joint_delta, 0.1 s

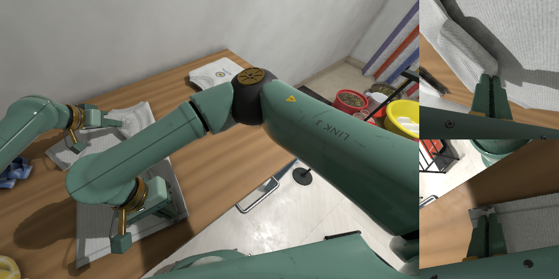R joints 94 -17 -107 90 137 -116 137, 282 70 821, -14 -39 -91, -20 91 -36, 3. L joints 51 48 -43 94 90 -69 32, 600 234 832, 43 -47 -77, 34 87 -34, 3. Torso joints 255. Base. Head -10 55. Camera 173 -12 1278, 57 -10 -82, -17 -98 0

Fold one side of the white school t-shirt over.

R495493492489498500499497 L481496506486499526470497 B500500500
